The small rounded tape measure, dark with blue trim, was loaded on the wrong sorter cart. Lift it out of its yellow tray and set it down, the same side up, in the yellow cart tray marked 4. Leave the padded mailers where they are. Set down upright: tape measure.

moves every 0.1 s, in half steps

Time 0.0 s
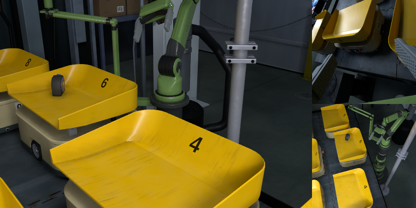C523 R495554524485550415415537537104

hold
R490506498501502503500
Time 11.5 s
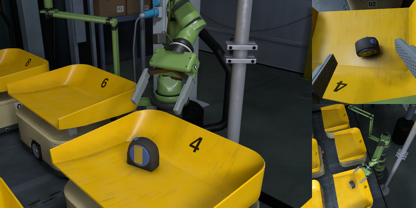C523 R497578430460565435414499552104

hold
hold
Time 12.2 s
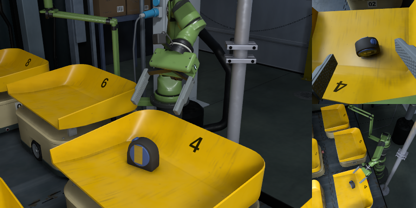C523 R497578430460565435415499552104

done
